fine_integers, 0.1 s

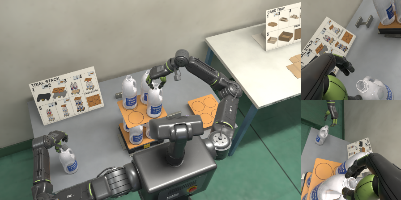R 484 -129 542, 1 1 -100, 41 91 2, 21, tips 16 29 124, 24 62 125, 7 68 125, -10 43 56, -22 42 51. L 475 402 285, 0 0 -100, -82 57 0, 52, tips 15 -13 124, 24 -80 125, 6 -81 125, -10 -40 66, -21 -39 60. Base. Camera -391 310 1684, 56 -26 -79, -38 -92 4
48354,-12870,54179,6629,30616,252,2131,1565,2883,12392,2361,6243,12452,651,6784,12539,-1006,4312,5576,-2182,4230,5080,47453,40213,28453,-14521,27852,-11,5220,1475,-1334,12426,2375,-8029,12502,626,-8079,12532,-992,-4002,6617,-2103,-3868,5959,0,0,0

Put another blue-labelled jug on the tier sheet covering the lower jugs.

48357,-12877,54174,6628,30618,247,5105,1567,1227,12396,2364,7955,12505,645,8193,12489,-1006,4112,5976,-2132,4080,5380,47475,40202,28471,-14520,27853,-13,5250,1538,-1269,12407,2371,-8033,12499,622,-8132,12521,-996,-3997,6556,-2081,-3861,5963,-7,5,1
